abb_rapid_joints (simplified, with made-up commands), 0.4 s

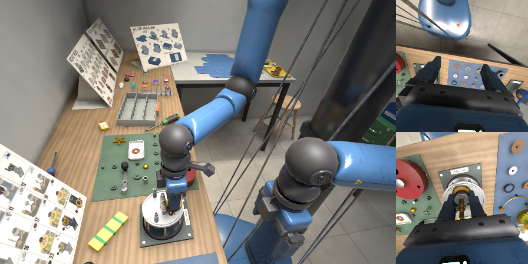R joints -43 2 93 0 -94 42, 351 33 108, 0 0 -100, -1 100 0, 33. L joints -10 -47 141 0 -94 10, 159 202 192, 0 0 -100, 0 100 0, 94. Torso joints 845. Base. Camera 407 399 645, -22 -76 -61, -97 21 9
T_ROB_R: MoveAbsJ [-42.5,1.7,92.6,-0.1,-94.3,42.2], v10, fine, tool0;
T_ROB_R: g_MoveTo 33.2;
T_ROB_L: MoveAbsJ [-10.0,-46.8,140.7,0.0,-93.9,10.0], v10, fine, tool0;
T_ROB_L: g_MoveTo 94.0;
Set_torso [845.1];
Set_base [0.0,0.0,0.0];

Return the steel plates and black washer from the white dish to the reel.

T_ROB_R: MoveAbsJ [-42.5,1.7,92.5,-0.1,-94.3,42.2], v10, fine, tool0;
T_ROB_R: g_MoveTo 48.2;
Set_base [-0.1,0.0,0.0];
